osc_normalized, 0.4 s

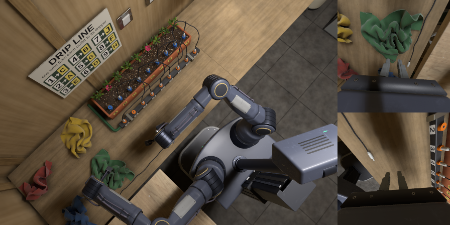R 379 159 111, 16 -21 -96, 93 -29 22, 21. L 418 574 147, 6 14 -99, -99 -11 -8, 21. Base. Camera 266 260 1307, 14 -15 -98, -72 -69 0

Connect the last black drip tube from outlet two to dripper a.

[-0.114, 0.154, -0.082, -0.230, 0.177, 0.187, 0.63, -0.222, 0.185, -0.147, 0.273, 0.067, -0.055, 0.63, 0.000, 0.000, 0.000]
